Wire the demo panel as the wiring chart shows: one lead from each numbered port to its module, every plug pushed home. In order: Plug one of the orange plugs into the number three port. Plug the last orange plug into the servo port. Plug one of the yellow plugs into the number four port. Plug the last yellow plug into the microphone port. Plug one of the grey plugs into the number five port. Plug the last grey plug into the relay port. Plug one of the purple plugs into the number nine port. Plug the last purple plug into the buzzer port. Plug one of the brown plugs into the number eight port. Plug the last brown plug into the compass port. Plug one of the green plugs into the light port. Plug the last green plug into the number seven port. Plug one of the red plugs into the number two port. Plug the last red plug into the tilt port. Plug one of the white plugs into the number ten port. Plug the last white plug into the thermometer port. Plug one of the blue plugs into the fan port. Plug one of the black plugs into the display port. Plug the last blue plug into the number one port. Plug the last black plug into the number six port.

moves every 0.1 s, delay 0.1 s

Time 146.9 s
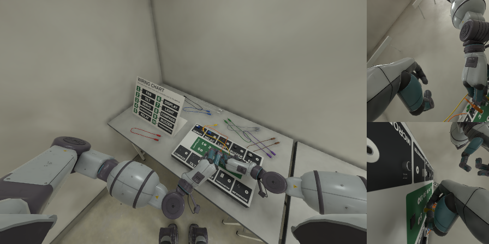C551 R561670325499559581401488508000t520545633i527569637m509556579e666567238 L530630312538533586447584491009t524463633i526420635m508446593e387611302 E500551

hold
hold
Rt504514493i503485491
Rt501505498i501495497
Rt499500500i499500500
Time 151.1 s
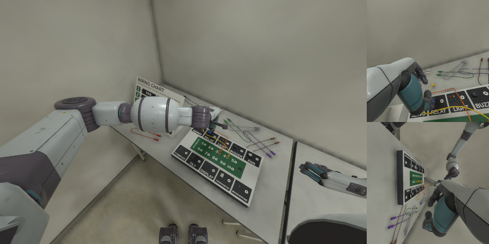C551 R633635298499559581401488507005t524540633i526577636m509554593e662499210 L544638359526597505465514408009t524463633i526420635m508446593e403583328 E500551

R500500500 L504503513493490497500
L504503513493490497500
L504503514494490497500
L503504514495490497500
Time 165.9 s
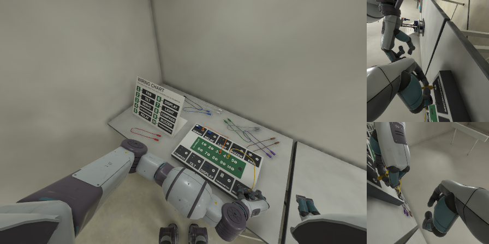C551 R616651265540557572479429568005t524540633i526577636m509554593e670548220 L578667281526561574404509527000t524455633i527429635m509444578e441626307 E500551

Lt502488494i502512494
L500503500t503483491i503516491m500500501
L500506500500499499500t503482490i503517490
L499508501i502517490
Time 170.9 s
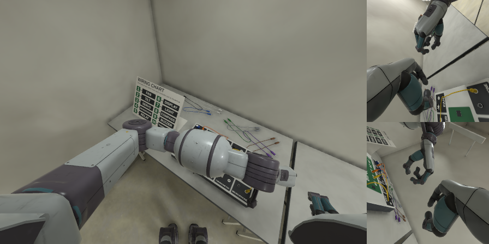C551 R616635265540557572479429568005t524540633i526577636m509554593e670531213 L587632293518587546403508523006t524460633i526423635m509446592e450608322 E500551

L504497507
hold
hold
hold
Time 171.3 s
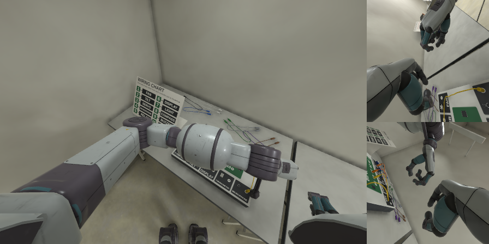C551 R616635265540557572479429568005t524540633i526577636m509554593e670531213 L589631297518587545403508523006t524460633i526423635m509446592e451606324 E500551

L500501500
L500502500
hold
hold
hold
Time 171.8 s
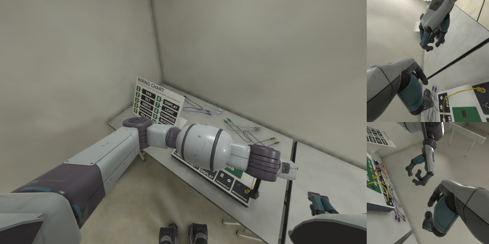C551 R616635265540557572479429568005t524540633i526577636m509554593e670531213 L589632297518587545403508523006t524460633i526423635m509446592e451606324 E500551

B500501497
B498504488
B497508474
B495513460
B494517447
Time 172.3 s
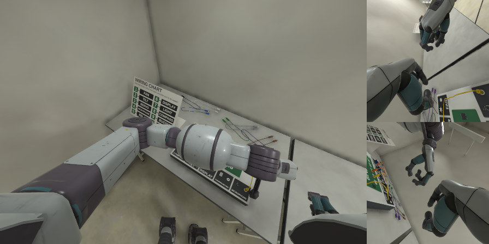C551 R616635265540557572479430568005t524540633i526577636m509554593e669531212 L589632296518587545403508523006t524460633i526423635m509446592e451606323 E500551

B493521437
B492523429
B492525424
B491526421
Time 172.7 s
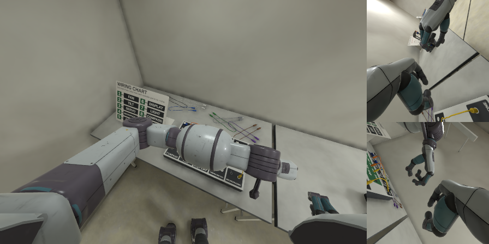C551 R616635265540557572479429568005t524540633i526577636m509554593e669531213 L589632297518587545403508523006t524460633i526423635m509446592e451606324 E500551

B491526420
B492525422
B493524428
B493521436
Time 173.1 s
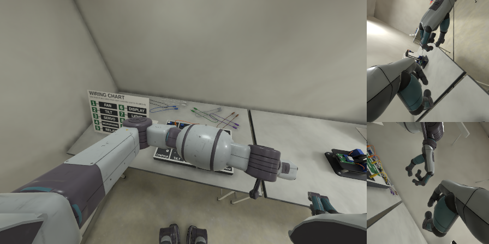C551 R616635265540557572479429568005t524540633i526577636m509554593e670531214 L589631297518587546403508523006t524460633i526423635m509446592e451606324 E500551

B494518445
B495514456
B496510470
B498505484
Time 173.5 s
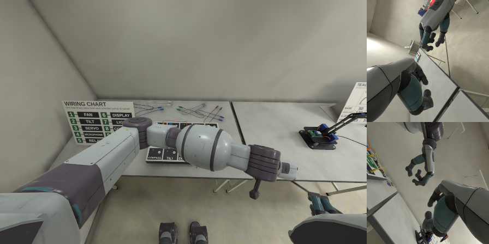C551 R616635265540557572479429568005t524540633i526577636m509554593e670531214 L589631297518587546403508523006t524460633i526423635m509446592e452606324 E500551

hold
hold
hold
hold
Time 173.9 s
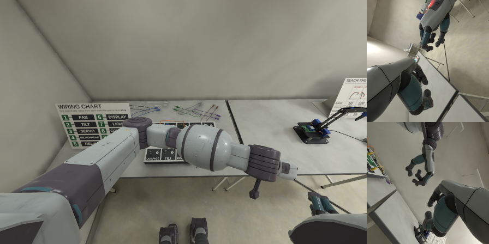C551 R616635265540557572479429568005t524540633i526577636m509554593e670531213 L589632297518587545403508523006t524460633i527423635m509446592e451606324 E500551

hold
hold
hold
hold
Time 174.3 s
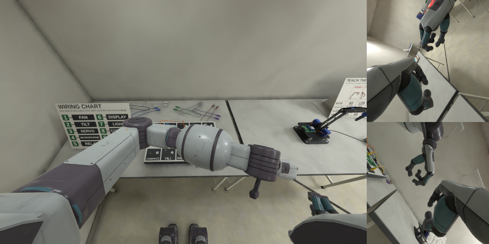C551 R616635265540557572479429568005t524540633i526577636m509554593e670531214 L589631297518587545403508523006t524460633i526423635m509446592e451606324 E500551

L492501520497495501500t501502500i500498500
L484502540494489501500
L478503551492485501500t500502500
L478503550491484502500
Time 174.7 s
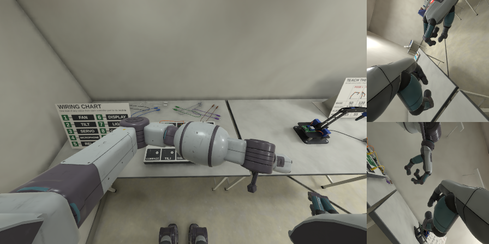C551 R616635265540557572479429568005t524540633i526577636m509554593e669531214 L586632304514589543402508516008t524462633i527421635m509446593e447606324 E500551

L480502547491483501500e482498501
L483502544491483501500
L483503541491483500500
L484502538491483500500
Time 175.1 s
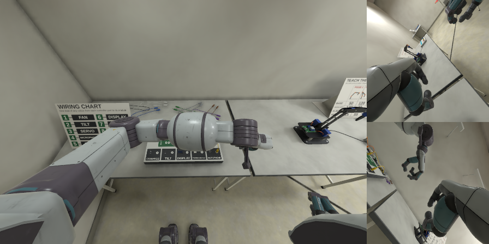C551 R616635265540557572479429568005t524540633i526577636m509554593e670531213 L578633323504594533401507492009t524462633i526421636m509446593e439606324 E500551

L484502537492483499500
L484502536492483499500
L485502535492482498500
L486502533492482498500
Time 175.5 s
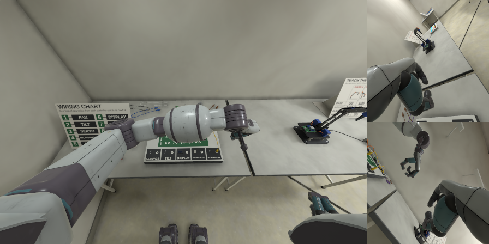C551 R616635265540557572479429568005t524540633i526577636m509554593e670531213 L571634338499598520406505467009t524462633i526421636m509446593e435608322 E500551

L486502532493483497500e494503497
L486502532493483497500e493503497
L486502531493483496500e494504496
L486503530493483496500
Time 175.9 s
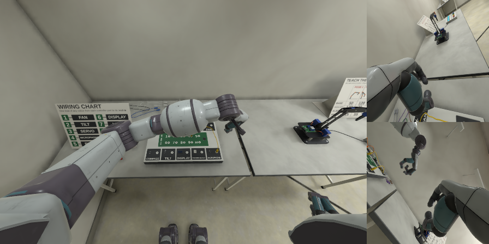C551 R616635265540557572479429568005t524540633i526577636m509554593e670531213 L565635351499600508417504445009t524462633i526421636m509446593e432609321 E500551

L486503530494483495500
L487502530495482495500
L487503530495482495500
L487502529495483495500
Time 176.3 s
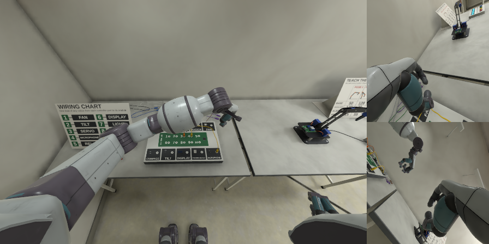C551 R616635265540557572479429568005t524540633i526577636m509554593e670531213 L560636363505600498433502426009t524462633i526421636m509446593e431612318 E500551

L486503529496483494500
L487502529496482494500
L486504529497482494500e498506495
L487502528497483493500
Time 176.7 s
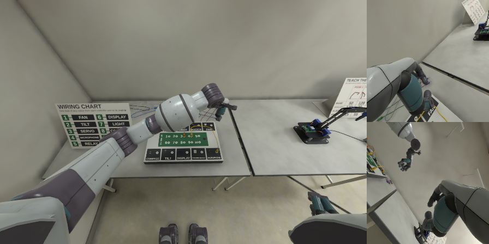C551 R616635265540557572479429568005t524540633i526577636m509554593e670531213 L555637375514599493454500411009t524462633i526421636m509446593e430616316 E500551

L487503529498482493500
L487504528498482493500
L487504529499482493500
L487504529499483493500
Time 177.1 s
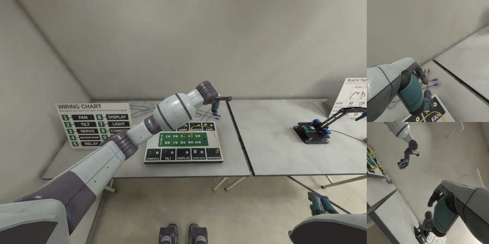C551 R616635265540557572479429568005t524540633i526577636m509554593e670531213 L550638387526596493478499403009t524462633i526421636m509446593e430618313 E500551

L487504529500483493500
L487505529501482493500e504506494
L486505530501482493500e505506495
L486506530502482493500e507507495
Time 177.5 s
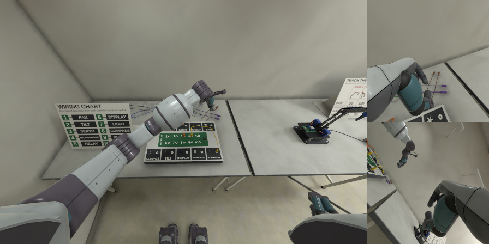C551 R616635265540557572479429568005t524540633i526577636m509554593e670531213 L545640400537593499502499400009t524463633i526421636m509446593e432621311 E500551

L486508531502482493500e508508494
L487507532503482493500e510507495
L486507533503482493500e512505495
L486511532504482493500e513506495
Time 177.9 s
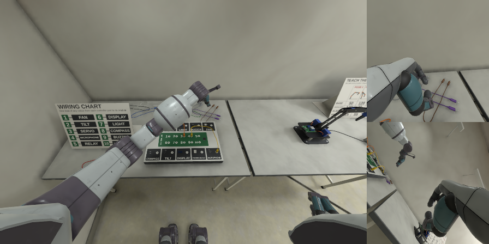C551 R616635265540557572479429568005t524540633i526577636m509554593e670531213 L539642413545588511527498404009t524463633i526421636m509446593e435624309 E500551

L486514533505482493500e515506495
L486519533505482494500e517506495
L487526531505481494500e520507494
L489534527506482494500e523508492
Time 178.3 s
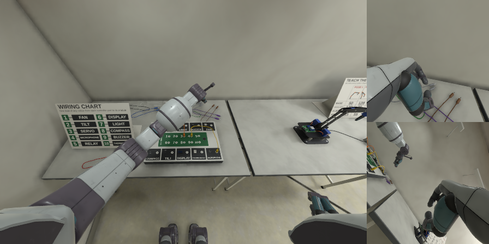C551 R616635265540557572479430568005t524540633i526577636m509554593e670531213 L533648428549583527550498413009t524463633i526421636m509446593e441626307 E500551

L493546518506482495500e524512487
L496551510506483496500e525512485
L500549502505488497500e522511487
L501539500504493499500e515507490
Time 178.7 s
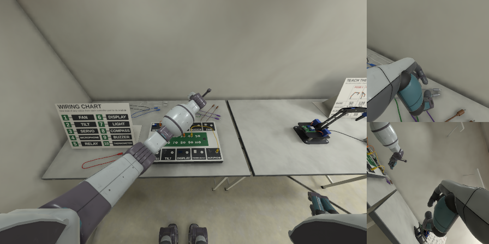C551 R616635265540557572479430568005t524540633i526577636m509554593e670531213 L530664437547577543569498428009t524463633i526421636m509446593e450630303 E500551

L501523499
L500512499501498500500
L500503500
hold
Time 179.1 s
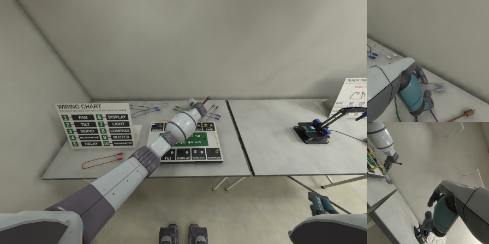C551 R616635265540557572479429568005t524540633i526577636m509554593e670531213 L530675437545574549574500433009t524463633i526421636m509446593e454632301 E500551

hold
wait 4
L500499500
hold
hold
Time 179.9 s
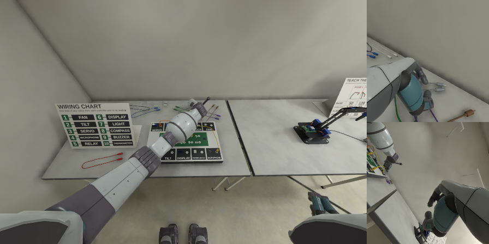C551 R616635265540557572479429568005t524540633i526577636m509554593e670531213 L530675437545574549574500433009t524463633i526421636m509446593e455632301 E500551

hold
L503504513500499500500e504485515
L506507526500498500500e510471529
L506508530e514467532
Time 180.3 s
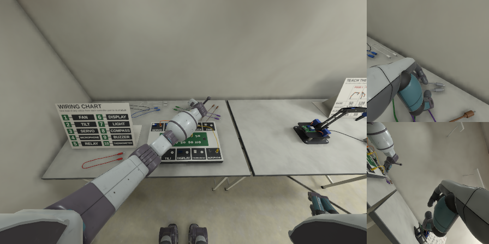C551 R616635265540557572479429568005t524540633i526577636m509554593e670531214 L531677441545574550575500434009t524463633i526421636m509446593e455630303 E500551

L504513521500498500500e514474523
L502514512e511483515
L502510506e509488509
L502509503e508491507
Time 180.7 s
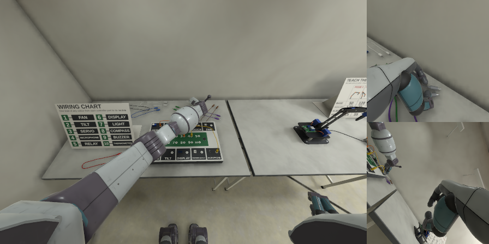C551 R616635265540557572479430568005t524540633i526577636m509554593e670531213 L533681448544574551576500435009t524463633i526421636m509446593e461619313 E500551

L504505505e509489507
L506505507e512488508
L506505507t499502502e513488507
L504507505e511490506
